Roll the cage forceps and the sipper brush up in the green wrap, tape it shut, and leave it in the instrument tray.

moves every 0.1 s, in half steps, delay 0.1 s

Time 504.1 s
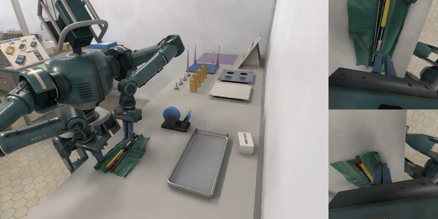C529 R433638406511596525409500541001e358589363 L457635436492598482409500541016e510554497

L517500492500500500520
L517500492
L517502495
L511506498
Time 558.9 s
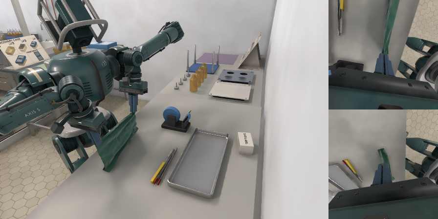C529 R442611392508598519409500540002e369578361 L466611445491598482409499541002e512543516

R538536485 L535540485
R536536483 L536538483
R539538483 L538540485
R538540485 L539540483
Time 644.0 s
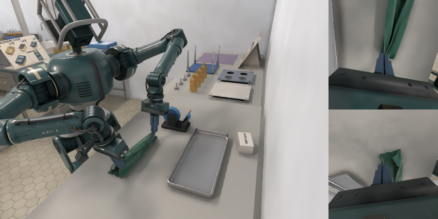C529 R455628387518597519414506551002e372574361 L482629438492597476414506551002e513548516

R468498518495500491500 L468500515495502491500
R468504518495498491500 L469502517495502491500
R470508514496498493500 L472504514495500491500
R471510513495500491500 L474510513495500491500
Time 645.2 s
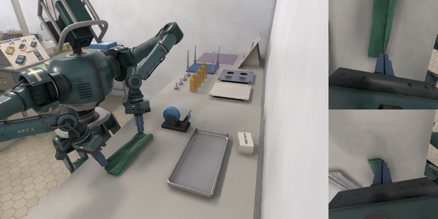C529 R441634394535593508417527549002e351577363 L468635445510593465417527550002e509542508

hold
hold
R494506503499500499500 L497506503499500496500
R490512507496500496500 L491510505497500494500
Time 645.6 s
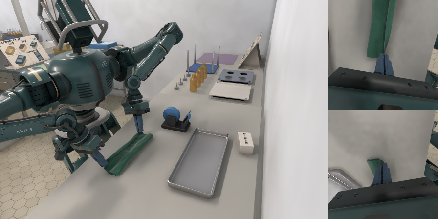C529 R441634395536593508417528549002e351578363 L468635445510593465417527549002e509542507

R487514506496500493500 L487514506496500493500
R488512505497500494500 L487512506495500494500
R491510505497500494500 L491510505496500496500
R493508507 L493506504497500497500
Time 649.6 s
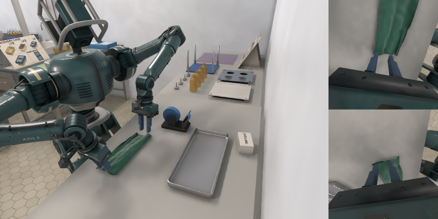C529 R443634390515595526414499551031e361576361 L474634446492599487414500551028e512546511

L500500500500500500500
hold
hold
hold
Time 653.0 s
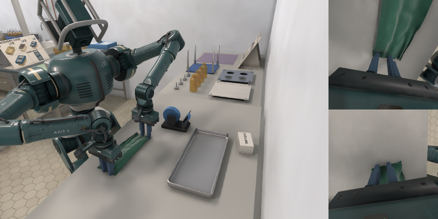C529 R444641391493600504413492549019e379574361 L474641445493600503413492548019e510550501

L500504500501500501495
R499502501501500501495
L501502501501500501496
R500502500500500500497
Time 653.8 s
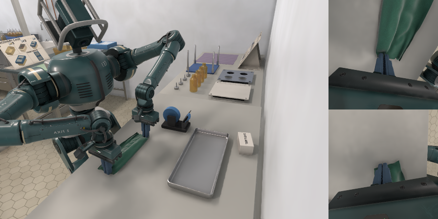C529 R444641391493600504413492549001e379574361 L474641445493600504413492548001e510550501

R500502500
hold
R500502500500500500505
L500502500500500500505
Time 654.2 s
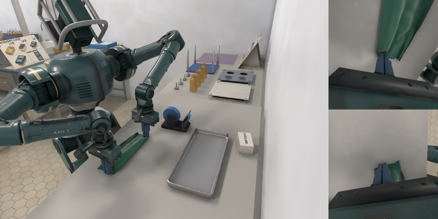C529 R444641391493600504413492549002e379574361 L474641445493600504413492548001e510550501

hold
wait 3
R501498499 L503500500
R501494499 L503496500
R503490500 L501492499
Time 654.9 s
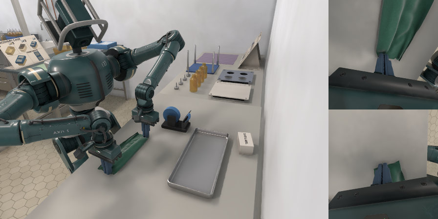C529 R444640391493600504413492549002e379574361 L474641445493600504413492548001e510550501

R503488500 L501490499
R501490499 L503490497
R503492497 L503492497499500501500
R503492497504500499500 L503492497497500503500
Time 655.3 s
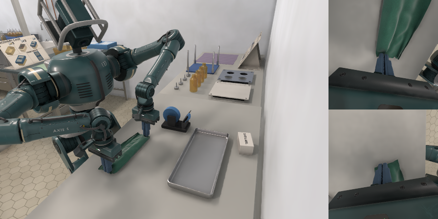C529 R444638391493600504413492549002e379573361 L475639444493600504413492548001e510549502

R506490497506500497500 L506490497494500503500
R506488497507500496500 L506488497493500504500
R507488496509500495500 L506488497491500505500
R506488495509500495500 L506488497491498505500
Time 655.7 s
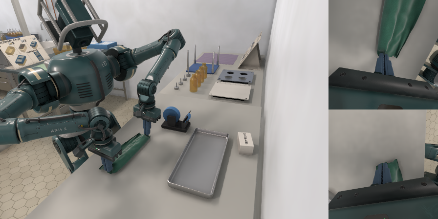C529 R445636390496599509413492548002e377573361 L476636444490599499413492549001e512549506

R504490496507502496500 L507490496493498504500
L503494497
L501498499499500501500
hold
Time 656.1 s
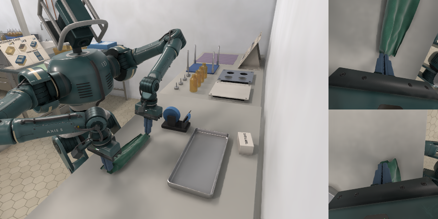C529 R446635390498599512413492549002e376574361 L477635443488599495413492548001e513549508

hold
R499506501497500500500 L497508503502500496500
R496512504494498500500 L494514503503500494500
R491516505492498500500 L491518505505502493500
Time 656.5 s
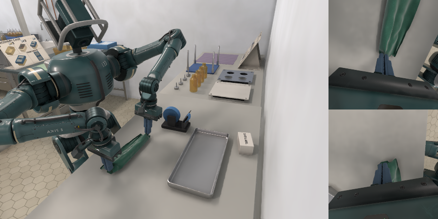C529 R446636390498599511413493548002e376574361 L476636444490599496413493548001e512549507

R491518505490500501500 L491516505506502492500e487490477
R493514504492500500500 L491514505505500490500e484488477
R494510503492500497500e499494501 L494510503503500492500e488488481
R496508501492500497500 L496508504500500492500
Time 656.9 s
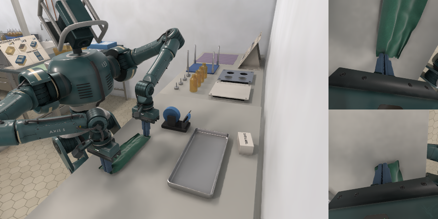C529 R444639391499600504413497549002e376574361 L474639445496600500413497549001e509547502

R494508503492500497514 L497508503500500492514
R497506503494500497510 L499506501500500494510
R499502501497500497520 L500500500500500497517
L500498500499500499500
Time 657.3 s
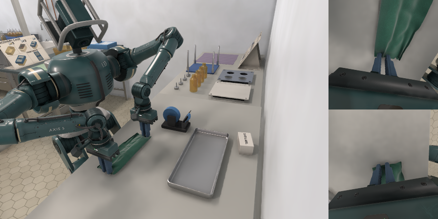C529 R443640391501600500413501549019e375574361 L474640445500600500413500548021e508546500

R500498500499500499500 L500498500497500497500
hold
hold
L500500500
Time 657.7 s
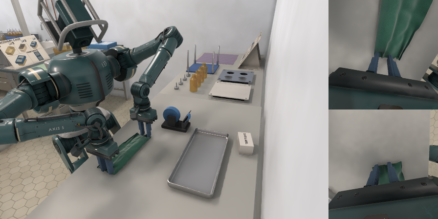C529 R443639391501600499413502549024e375573361 L474640445501600499413502549024e508545500

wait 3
R503496497500500500507 L501496499501500501505
R506494495501500501514 L503492497501500501510
R507492496 L506490497501500501500
R507492496503500503506 L507492496503500503505
R509494498 L507496496
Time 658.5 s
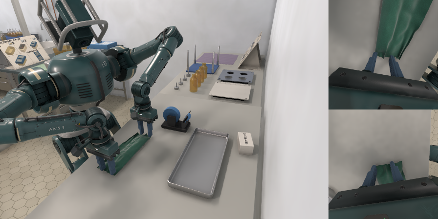C529 R444638391501600500413501549042e376573361 L475638445500600500413501549038e508545501

R510498496500500503505 L506500495501500501504
R509502495500500503500 L507502496501500501500
R509504495503500503500 L507504496
R506506497 L504506499500500503500
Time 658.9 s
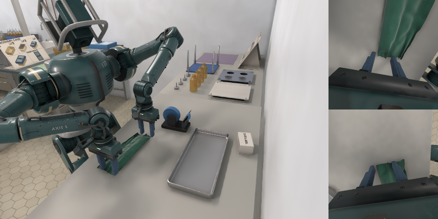C529 R446638390498600501413498549048e378573361 L476638444499600501413498549043e509547501

R504508499500500500500 L501508499
R501510499 L500510500
R500510500 L499512501
R500510500 L499512501
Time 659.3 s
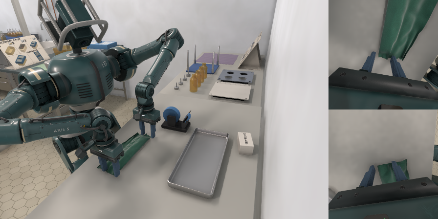C529 R447640389498600501413498549048e379574361 L477640443498600501413498549043e509548501

R499508501 L500510500
R500506500 L500506500
hold
hold
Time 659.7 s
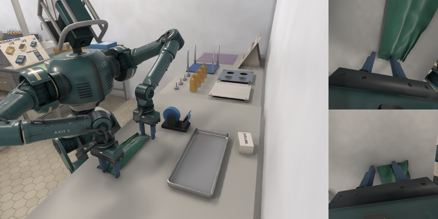C529 R447641389498600501413498549048e379574361 L477641444498600501413498548043e509548500

hold
R499502499500500500495 L500504500500500500495
hold
hold
hold
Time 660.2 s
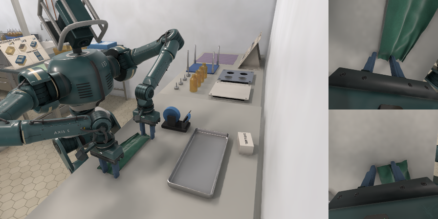C529 R447641389498600501413498549043e379574361 L476641444498600501413498548038e509548500

R500502500500500500495 L500504500500500500495
hold
R501502499500500500496 L500504500501500499497
hold
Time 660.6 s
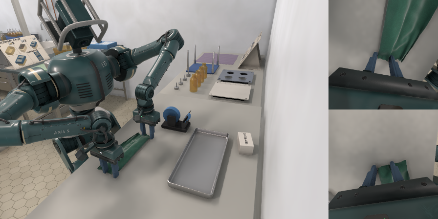C529 R447641389498600502413498549034e379574361 L476641444498600501413498548030e509548500

L501504499500500500500
hold
R500502500500500500495 L500504500500500500495
L500504500
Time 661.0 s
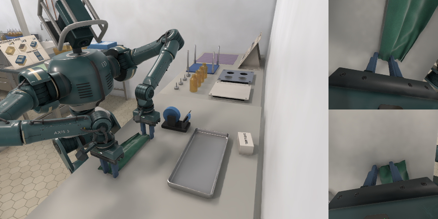C529 R447641389498600502413497549029e379574361 L476641444498600501413498549025e509549500

R500502500500500500497 L500504500500500500497
hold
hold
hold
R501502499499500499495 L501504501501500499496
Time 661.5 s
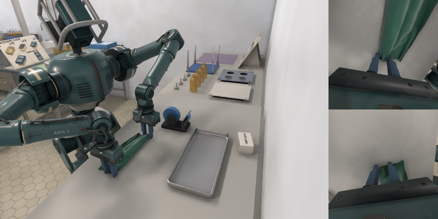C529 R447641389498600502413497549026e379574361 L476641444498600501413498549022e509549500

hold
R501502499500500500497
L501504499500500500500
hold
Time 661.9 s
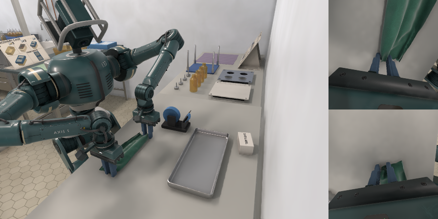C529 R447641389498600502413498549018e379574361 L476641444498600501413498549018e509549500

hold
R500502500
hold
R500502500500500500505
hold
R500502500500500500497
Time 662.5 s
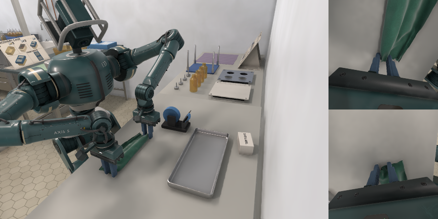C529 R447641389498600502413498549023e379574361 L476641443498600501413498549018e509549500

hold
hold
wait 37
R501502499500500500495 L501504501500500500495
hold
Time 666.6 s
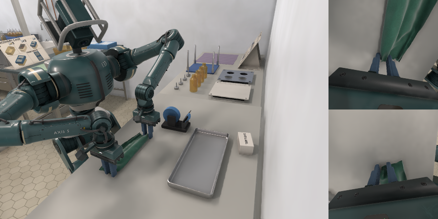C529 R447641389498600502413498549020e379574361 L476641443498600501413498549016e509549500

hold
L500504500500500500497
hold
R500502500500500500497
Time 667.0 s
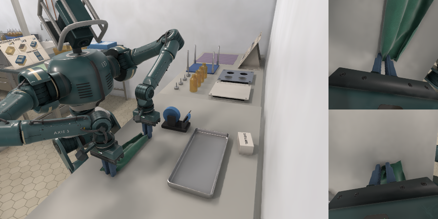C529 R447641389498600502413497549015e379574361 L476641444498600501413498549010e509549500

hold
hold
hold
L500504500501500499505
hold
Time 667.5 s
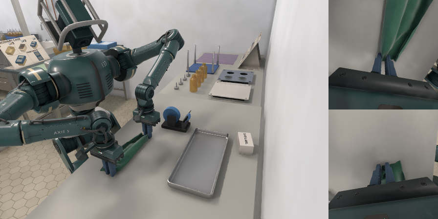C529 R447641389498600502413498549012e379574361 L476641444498600501413498549012e509549500

R501502499499500499505
L501504501500500500497
R500502500499500501497
hold
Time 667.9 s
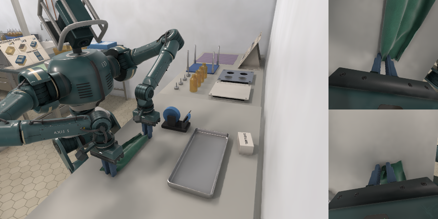C529 R447641389498600501413498549014e379574361 L476641443498600501413498549013e509549500

R500502500500500500500
hold
hold
R501502499500500500496 L500504500500500500496
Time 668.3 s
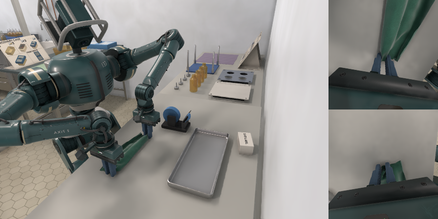C529 R447641389498600501413498549010e379574361 L476641443498600501413498549013e509549500

hold
R501502499500500500497
L501504501500500500497
R500502500500500500497
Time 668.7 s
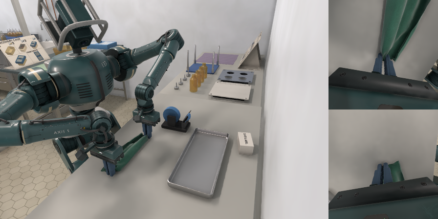C529 R447641389498600501413498549002e379574361 L476641443498600500413498549003e509549500

L501504501500500500497
hold
hold
L500504500501500499505
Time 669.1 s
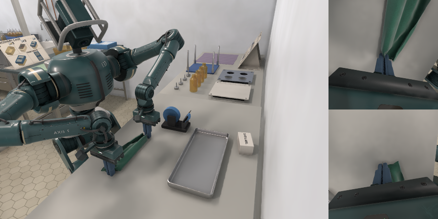C529 R447641389499600501413498549002e379575361 L476641443498600500413498549002e510549501

R500502500500500500505
hold
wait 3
R501498499 L501500501
R501492499 L501494499
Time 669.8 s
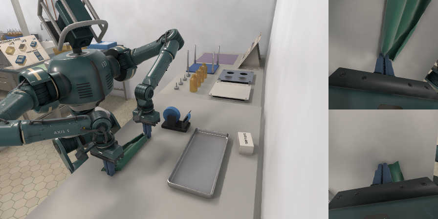C529 R447641389499600502413498549002e379575361 L476641443498600501413498549002e509548500

R503488497 L501490499
R501486499 L501486499
R503486500 L503488500
R504486499 L503488500
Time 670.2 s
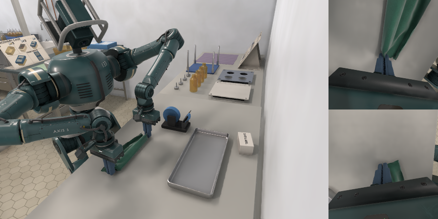C529 R447639389498600502413498549002e379574361 L477639443498600501413498549002e509547501

R504488499 L501488499
R503488500 L501486499
R503488500 L501488499
R503488500 L501488499
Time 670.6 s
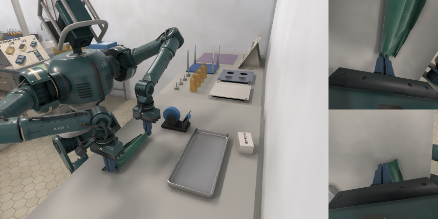C529 R448636389499600501413498549002e379573361 L477637443498600501413498549002e509546502

L501492499
hold
hold
R506494497497500497500 L506494497497500497500
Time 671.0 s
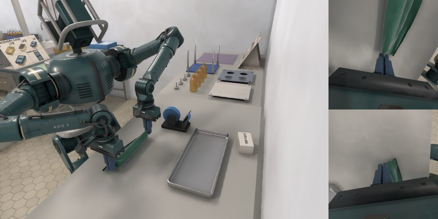C529 R448635389498600501413498549002e379572362 L477635443498600501413498549002e509546502

R509488495495500494500 L510488496496500493500
R512484495495500491500 L512484495495500491500
R512484492495500491500 L512486495496500493500
R512484492495500491500 L513486494496500493500
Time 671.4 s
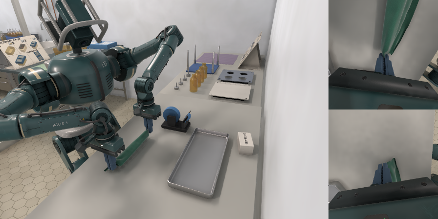C529 R450632388504600498413504549002e379571362 L479633442503600498413504549002e508544503

R513484494495500491500 L513484494495500491500
R513484494495500491500 L512484492495500491500
R513486494495500491500 L512484492495500491500e487480501
R513488494496500490500e496490501 L515488492496500490500e489480499
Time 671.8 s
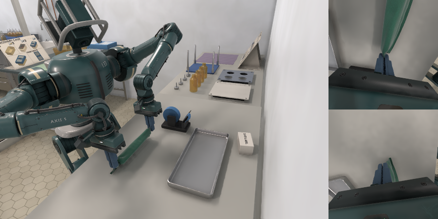C529 R453629387509599495413510548002e378570362 L482630441508600495413510549002e507541504

R516492494496500490500 L514492495495500488500
R517494492495500488500 L516494494493500490500
R516496494493500490500 L517494492493500490500
R515494492492500488500 L517494492493500490500
